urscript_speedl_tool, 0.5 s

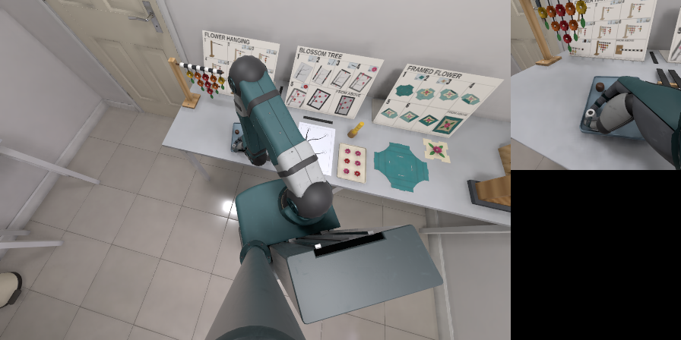R -110 813 459, -67 73 13, 23 3 97, 7, tips 15 30 124, 16 61 126, 7 44 69. Base. Camera 836, 0 93 36, 100 0 0

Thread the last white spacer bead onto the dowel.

speedl(in_tool([0.090, 0.062, -0.084, -0.12, 0.38, 0.35]), a=5)
rq_move(255)
set_thumb([0.000, 0.000, 0.000])
set_index([0.000, 0.000, 0.000])
set_middle([0.000, 0.000, -0.003])
set_base([0.000, 0.000, 0.000])
